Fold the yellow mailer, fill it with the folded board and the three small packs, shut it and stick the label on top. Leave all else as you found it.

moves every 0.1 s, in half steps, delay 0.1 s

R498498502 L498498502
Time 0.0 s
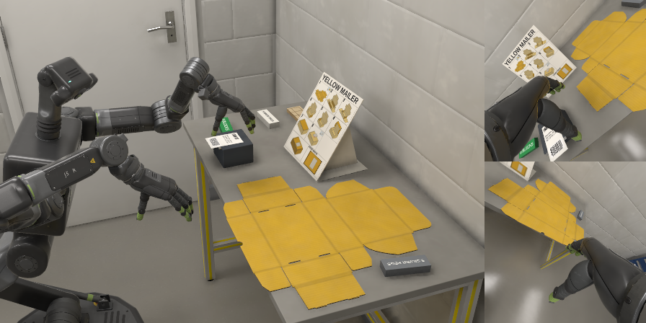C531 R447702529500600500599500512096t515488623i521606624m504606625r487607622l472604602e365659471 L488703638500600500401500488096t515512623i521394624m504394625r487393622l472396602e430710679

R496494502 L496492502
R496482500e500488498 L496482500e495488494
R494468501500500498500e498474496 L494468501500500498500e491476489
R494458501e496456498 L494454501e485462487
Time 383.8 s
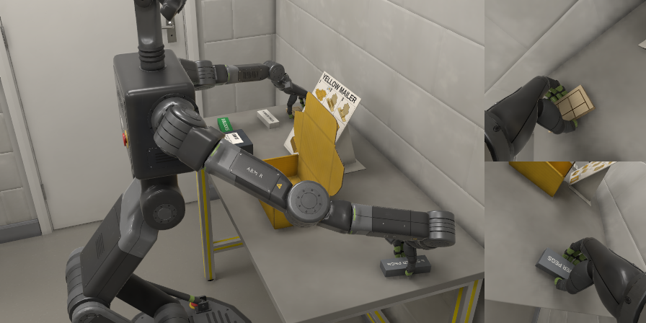C531 R598744527500600502488498599041t515518624i521574625m504574625r488574622l473590609e531682507 L550746753503600501406503465056t515490624i521419625m504420626r488420622l474418611e459685708

Rt500499500i501500500m500498500r500495500 Lt500499500i501500500m500501500r500500499l499492498
Rt500507499i500497499m500499499r500495500 Lt500491499i500503499m500502499r500501500
Rt501516497i500494498m500498498r500499500 Lt501482498i500506499m500505499r500501500
Rt501522495i500490498m500496498r500498499l500499500 Lt501477498i500510499m500506499r500502500
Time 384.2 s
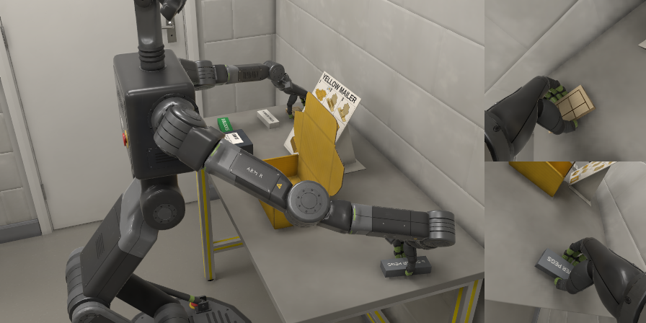C531 R598744527500600502487498599039t515518624i521571625m504572625r487570622l473590609e530682507 L550746753503600501406503465054t515490624i521420625m504421625r488421622l473411609e459685708

Rt501520496r500497499 Lt501479498m500507499r500503500
R498498500i500489498m500494499 Lt500479497i500512498m500508498
Rt500519496i499489498l500498500 Li500512499m500509498
hold
Rm500495499
R498492498 L498492500
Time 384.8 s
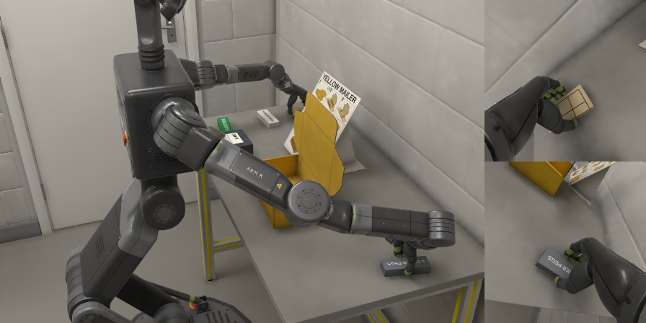C531 R598744527500600502487498599037t516520624i521572625m504571625r487571622l473587609e531682507 L550746753503600501406503465053t516489624i521421625m504421625r488421622l473410609e459685708

R498480498l500499500 L496480500500502500500
R492460497 L492460499
R484444496498500500500 L485440495500504500500
R470438499498498500500l500499500 L475432490500508500500
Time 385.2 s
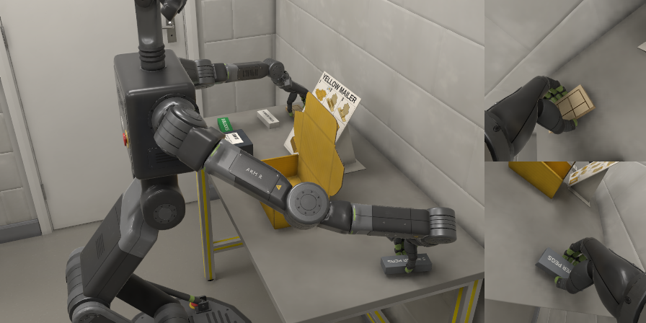C531 R598741527500600502487498599037t516520624i521572625m504571625r487571622l472586609e529683505 L550743753502600501406503466053t516489624i521421626m504421625r488421622l473410609e457684709

R456442506 L464434483500512500500
R449454511502498500500 L462450478500512500500
R453468513502498500500 L466466479498510500500
R467482509t499519496r501497499l500499500 L477480486498508500500
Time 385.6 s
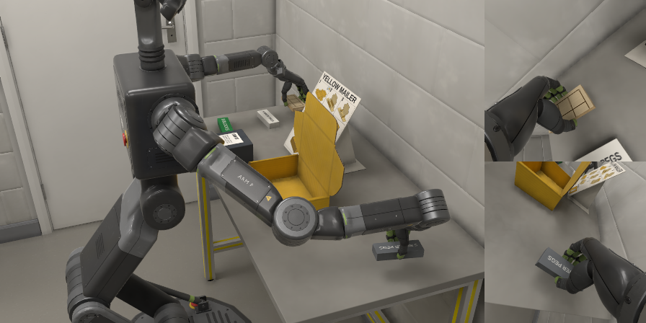C531 R590730527500600501486499599037t516520624i521572625m504571625r487571622l472585609e522685494 L544731750503600501404503472053t516489624i521421626m504421625r488421622l473410609e447681714

hold
hold
Rl500499500 L498498498
hold
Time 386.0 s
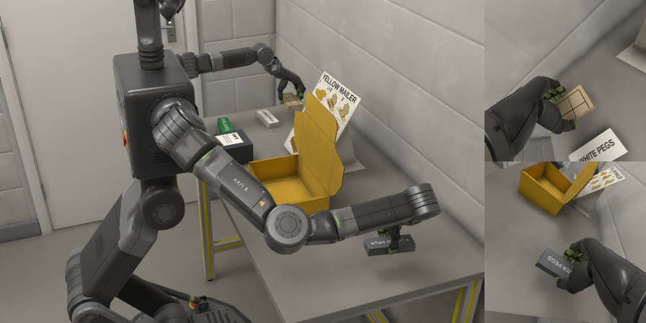C531 R586728529500600501486499599037t515520624i521572625m504571625r488571622l472584609e519687491 L541729748502600500403503475053t516489624i521421626m504421625r488421622l473410609e444680716

R496496498500498500500
hold
Rr500497499l500499500
R500498500
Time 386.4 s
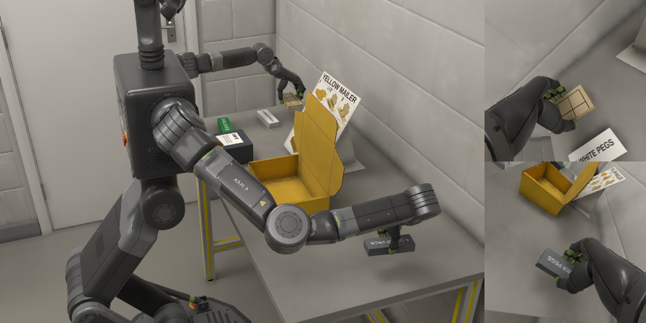C531 R586728529500600501485499599037t515520624i521571625m504571625r488571622l472583609e519687491 L541729748502600500403502475053t516489624i521421626m504421625r488421622l473410609e444680716

L491496495500502500500
L481492488500506500500t499478497i499511498m501507499r501504499l500501500
R496496498 L462486478500512498500e453482514
R492494499 L447482467500520498500
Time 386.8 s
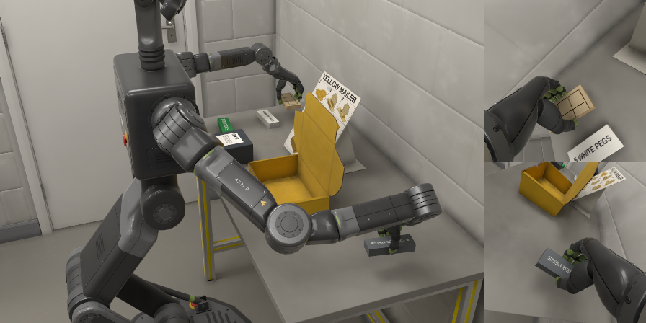C531 R586728529500600501485499599037t515520624i521571625m504571625r487571621l472582609e519687491 L539728747503600500403503478053t515489624i521421625m504421626r488421622l473411609e442680716

R490496499 L432478456500524498500r500503500l500502500
R488498499 L429476447500528500500
R484496500 L432478440500530500500
R482494498500498500500e488496481 L438482438500530500500
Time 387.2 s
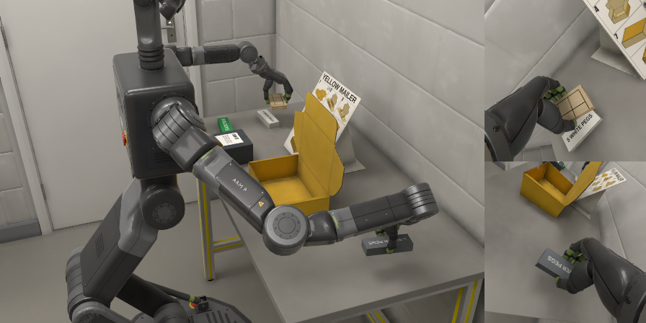C531 R585728529500600501485499599037t515520624i521571625m504571625r487571621l472582609e518687490 L526724738503600501400504495053t515489624i520421625m504421626r488421622l473413609e427673720

R480494500 L444486435498532500500l500501500
R478494500 L447488431498532500500
R476494502500498500500 L451490424498532498500
R474492502 L450490416498534500500l500501500
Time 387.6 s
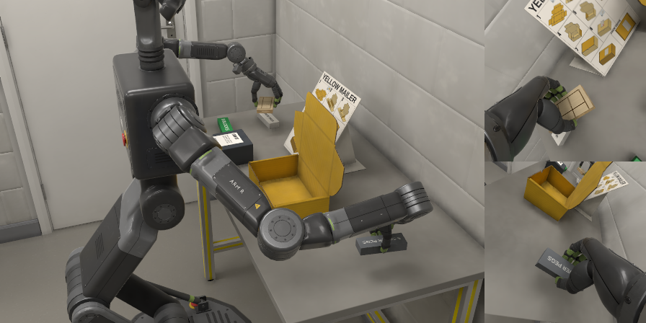C531 R581727529500600501484499599037t515520624i521571625m504571625r487571621l472582609e515687486 L516722724504600500401504516053t515489624i520421625m504421626r488421622l473414609e415664721

R472494505500498500500 L453490412498534500500
R473494507500496500500 L459492407500534500500
R473494507 L465494407500532500500
R473492507 L473494404498534500500l499501500
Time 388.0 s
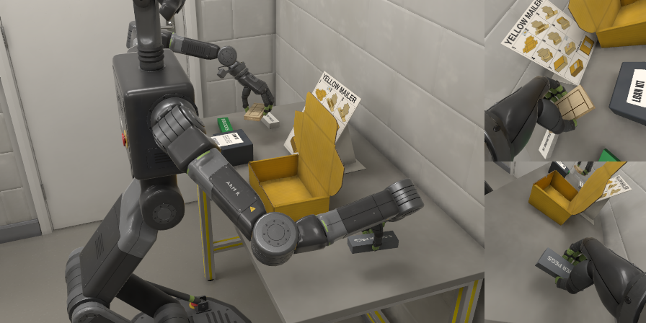C531 R575726530500600501482499598037t515520624i521571625m504571625r487571621l472582609e512687483 L507721707504600499408504538053t515489624i520421625m504421626r488421622l473415609e409654721

R473492509500498500500 L483494407498534500500
R473494509 L493494410498532500500
R475494508500498500500 L506494415500530500500l500501500
R475494508500498502500 L516496416500528500500
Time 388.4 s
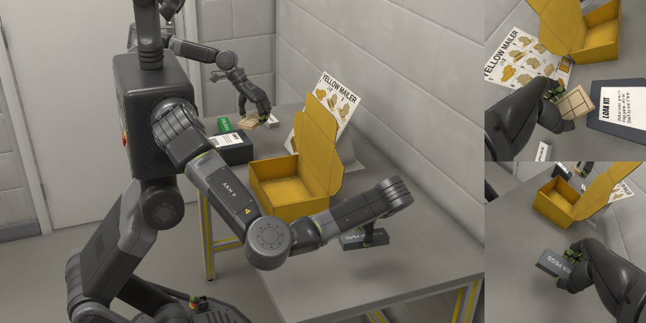C531 R570725531501600501481499598037t515520624i521571625m504571625r487571621l472582609e509687480 L505720688504600498419504558053t515489624i520421625m504421626r488421622l472416609e410655721

R475494510500496500500 L524498415500526500500
R475494510 L526498415500522500500e559576490
R475494510500498500500 L528496413500522502500t500478497l500501500
R475492510500498502500 L528496413500522500500
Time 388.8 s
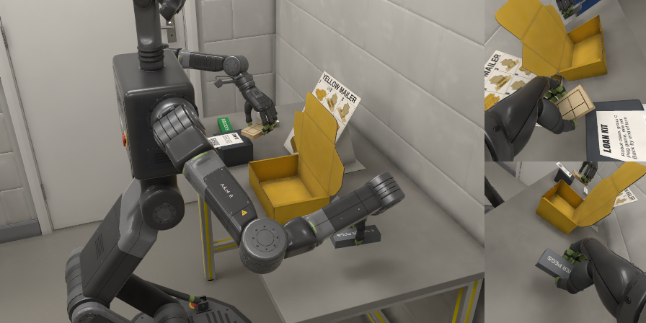C531 R565724533501600500479500598037t515520624i521571625m504571625r487571621l472582609e506687477 L509720671503600498430504571053t515489624i520421625m504421626r488421622l472417609e419670720

R475492512 L526498413498522500500
R475492512500498500500 L524498413500520500500
R475494514500496500500 L526500413500520500500t501478497i500511499l500501500
R475492516 L528500411500522500500
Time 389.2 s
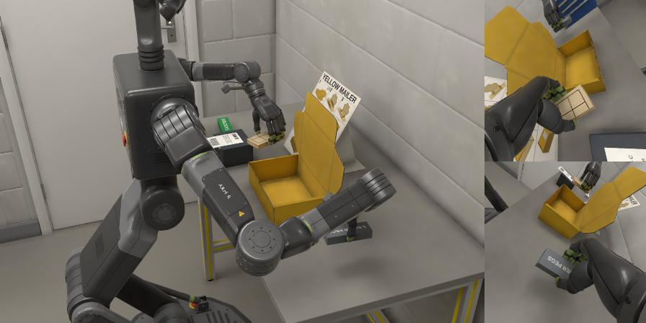C531 R560723536500600500477500597037t515520624i521571625m504571625r487571621l472582609e504686475 L515719653502600497441503581053t515489624i520421625m504421626r488421622l472418609e434683716

R475492516500498500500 L528502411500522500500
R475494516500498500500 L526504411500520500500
R477496516 L526504413500520498500l500502500
R477496516500498500500t498519496i500489498r500498500l500499500 L526504415500520498500
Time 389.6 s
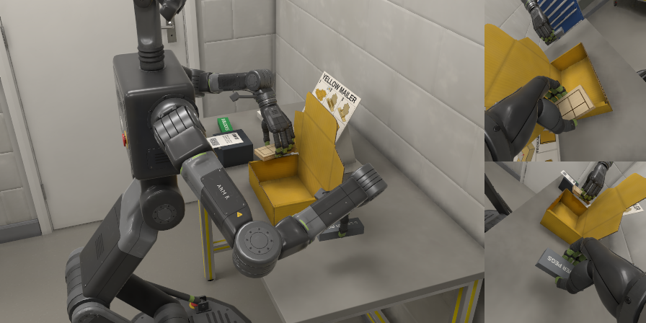C531 R555722539500600500476500597037t515520624i521571625m504571625r487571621l472582609e502686474 L521721635501600497454503589053t515489624i521421625m504421626r488421622l472419609e451692707

R479496516500498500500 L526506411500520500500
R481496516 L524512411500518500500
R483494514 L522526414498516500500l500502500
R485494513500498500500t501519496r500496499l500499500 L521542422498514498500
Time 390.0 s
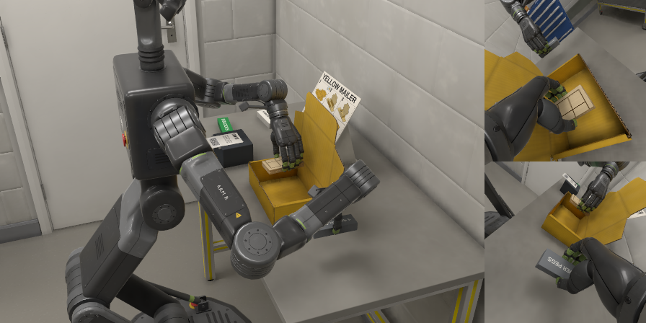C531 R551722542500600500475500597037t513519624i521571625m504572625r487572622l472581609e501686474 L526723617501600497466503594053t515489624i521421625m504421626r488421622l473420609e466697696

R487494511 L513558451500510498500
R489496511 L504566480500506498500
R491496509 L500570498l500502500
R491496509t501520496l500499500 L498570502
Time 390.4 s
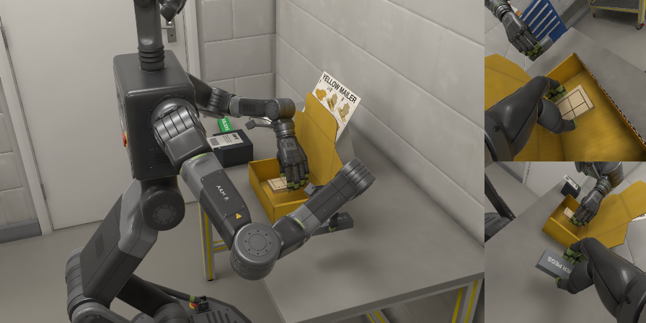C531 R549721544500600500474500596037t514519624i521571625m504572625r487571622l472581609e501686474 L529735608501600497472503596053t515489624i521421625m504421626r488421622l473422609e471702687

L500556502
R496498502 L500536500
R498498502t502520496l500498500 L500516500
Ll500502500
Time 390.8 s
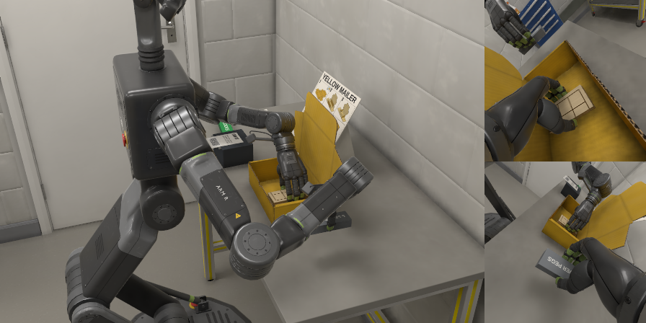C531 R549721544500600500474500596037t514519624i521571626m504572625r487571622l472580609e501686474 L529745608501600497473503596053t515489624i521421625m504421626r488421622l473424609e468706686

hold
hold
Rl501498500
hold
R498498504
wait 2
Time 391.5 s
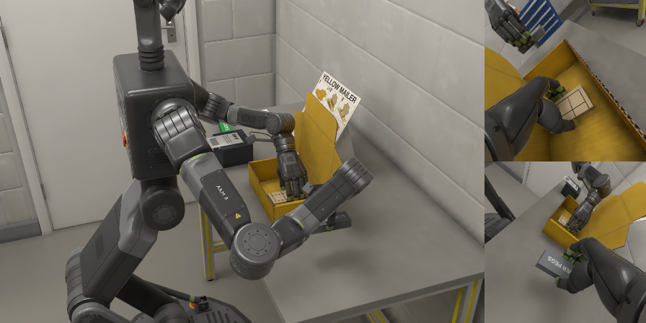C531 R548721545500600500474500596037t515520624i521571626m504572625r487571622l473576609e501687474 L529745608501600497472503596053t515489624i521421625m504421626r488421622l473426609e467706685

hold
Lt500484498i500508499m500506499r500503499
Lt500494500i500503500m500502500r500501500
Lt500501500i500499500m500499500r500499500l500499500
Lt500501500i500499500m500499500r500498500l500498500
Lt500501500i500498500m500498500r500498500l500497500
Lt500502500i500498500m500498500r500497500l500497500
